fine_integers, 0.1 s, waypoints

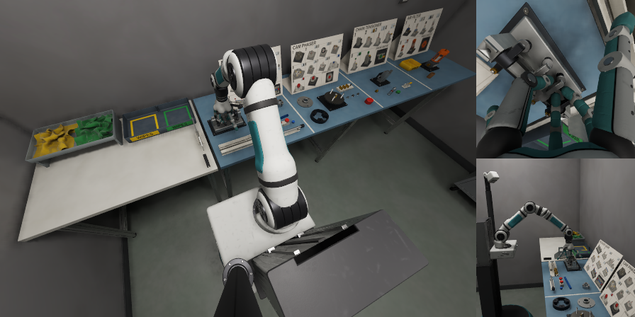R 658 -32 77, 0 -1 -100, 2 100 -1, 22, tips 0 -19 147, 108 -35 133, 11 15 147, -11 16 147, -111 -36 130. Base. Camera 4 160 783, 46 -20 -87, -39 -92 0
65847,-3163,7743,250,31377,-187,2203,0,-1909,14692,10837,-3527,13322,1091,1501,14662,-1112,1589,14674,-11094,-3602,13046,0,0,0

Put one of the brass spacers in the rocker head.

65681,-3202,7746,250,31377,-186,2225,0,-1962,14696,11206,-3639,12900,1077,1481,14662,-1112,1569,14676,-11230,-3660,12889,40,-23,9
